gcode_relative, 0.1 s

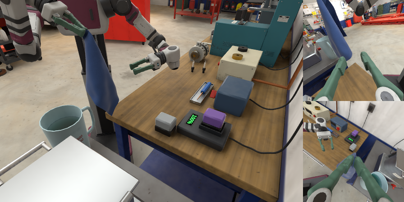R 452 47 1282, 31 75 -58, 93 -37 2, 2. L 357 233 1076, 19 -96 -22, -98 -20 1, 40. Camera 1132 157 1453, -79 16 -59, 20 98 0

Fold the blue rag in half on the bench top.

T1 G91 G1 X0.0 Y0.0 Z0.0 A0.0 B0.0 C0.0 S0.0
